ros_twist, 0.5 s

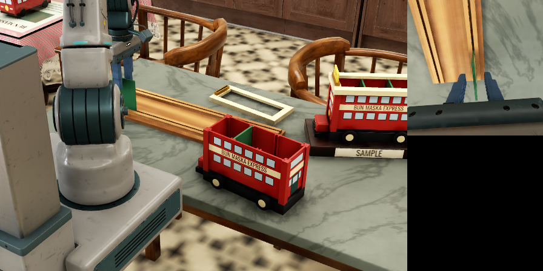R 449 230 100, 0 0 -100, -100 1 0, 32. Base. Camera -647 -652 774, 74 43 -52, 51 -86 1

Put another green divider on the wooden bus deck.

twist: {linear: {x: 0.001, y: 0.000, z: -0.025}, angular: {x: 0.00, y: 0.00, z: 0.00}}
gripper: {position: 0.000}
cmd_vel: {linear: {x: 0.000, y: 0.000}, angular: {z: 0.000}}
